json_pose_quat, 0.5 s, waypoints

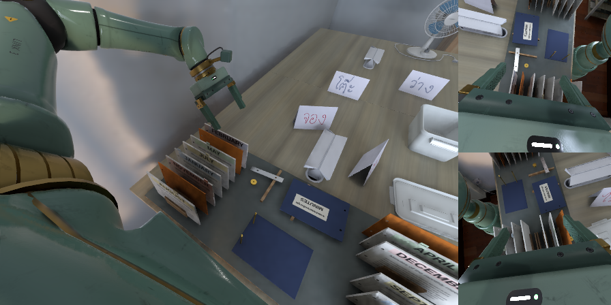R 449 -264 1072, 0 64 -77, 100 0 1, 110. L 465 315 1071, 0 -64 -77, -100 0 -1, 110. Base. Head 37 49. Camera 112 49 1418, 52 39 -76, 60 -80 0
{"right": {"position": [0.449, -0.264, 1.072], "rotation": [0.239, -0.663, -0.667, -0.243], "gripper": 0.110}, "left": {"position": [0.465, 0.315, 1.071], "rotation": [0.240, 0.662, -0.667, 0.244], "gripper": 0.110}, "base": [0.000, 0.000, 0.000], "head": [0.649, 0.863]}

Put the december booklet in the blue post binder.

{"right": {"position": [0.449, -0.265, 1.072], "rotation": [0.240, -0.663, -0.666, -0.244]}, "left": {"position": [0.465, 0.313, 1.072], "rotation": [0.239, 0.662, -0.667, 0.243]}, "base": [0.006, 0.015, 0.012]}
